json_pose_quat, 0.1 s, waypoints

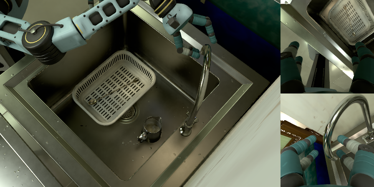R 717 -388 557, 72 -52 -45, -67 -38 -64, 42, tips 19 -30 131, 19 29 131, -19 29 131, -19 -29 130. L 404 -80 402, 0 0 -100, 0 -100 0, 112, tips 19 66 131, 19 -66 131, -19 -66 131, -19 66 131. Camera 516 -862 1263, 3 42 -91, 100 -3 2
{"right": {"position": [0.717, -0.388, 0.557], "rotation": [0.045, -0.645, 0.556, -0.522], "gripper": 0.042, "thumb": [0.019, -0.030, 0.131], "index": [0.019, 0.029, 0.131], "middle": [-0.019, 0.029, 0.131], "ring": [-0.019, -0.029, 0.130]}, "left": {"position": [0.404, -0.080, 0.402], "rotation": [0.001, -1.000, 0.000, 0.001], "gripper": 0.112, "thumb": [0.019, 0.066, 0.131], "index": [0.019, -0.066, 0.131], "middle": [-0.019, -0.066, 0.131], "ring": [-0.019, 0.066, 0.131]}}

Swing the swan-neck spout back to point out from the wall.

{"right": {"position": [0.727, -0.396, 0.553], "rotation": [0.045, -0.645, 0.555, -0.523], "gripper": 0.037, "thumb": [0.019, -0.026, 0.130], "index": [0.019, 0.024, 0.130], "middle": [-0.019, 0.024, 0.130], "ring": [-0.019, -0.024, 0.130]}, "left": {"position": [0.404, -0.079, 0.402]}}
